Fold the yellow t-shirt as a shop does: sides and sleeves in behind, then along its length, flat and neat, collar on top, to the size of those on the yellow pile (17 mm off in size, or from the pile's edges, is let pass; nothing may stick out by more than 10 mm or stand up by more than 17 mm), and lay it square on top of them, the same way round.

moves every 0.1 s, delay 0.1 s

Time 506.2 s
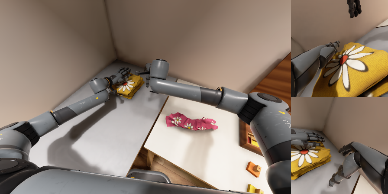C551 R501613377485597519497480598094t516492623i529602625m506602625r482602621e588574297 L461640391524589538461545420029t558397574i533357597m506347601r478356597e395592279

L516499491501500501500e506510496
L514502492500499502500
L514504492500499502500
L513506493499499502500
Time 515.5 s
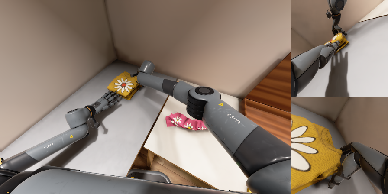C551 R490642404498600508477492597096t517487622i529607623m506607625r482607621e546575304 L443650344515594531459535416028t559397574i533358597m506347601r478356597e380586237

hold
hold
L500500500
hold
L500501500
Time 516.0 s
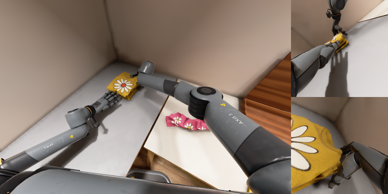C551 R490642404498600508476492597096t517487622i529607623m506607625r482607621e547575304 L443650344515594531459535416028t559397574i533358597m506347601r478356597e380586237

Ri500499501 L501502501
L501502501
L500502501
L500501501
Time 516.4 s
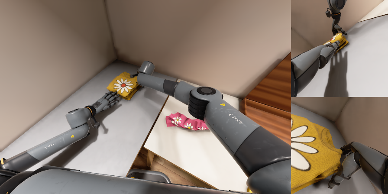C551 R490642403498600508476492597096t517488622i529606623m506607625r482607621e547575304 L443651344515594531459535416028t559397574i533358597m506347601r478356597e381587238

L501500501
L501500502
L501500502
L502500502
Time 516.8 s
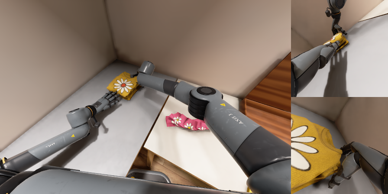C551 R490642404498600508476492597096t517488622i529606623m506607625r482607621e547575304 L443651345515594531459535416028t559397574i533358597m506347601r478356597e381587238

L502500503
L501500503
L501500503499500500500
L501500504m500501501
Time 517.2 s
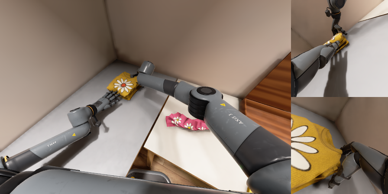C551 R490642404498600508476492597096t517488622i529606623m506607625r482607621e547575304 L444651346515594531459535416028t559397574i533358597m506347601r478356597e381588239

L501500504
L501500504
Ri500498500 L502500504
L501500504
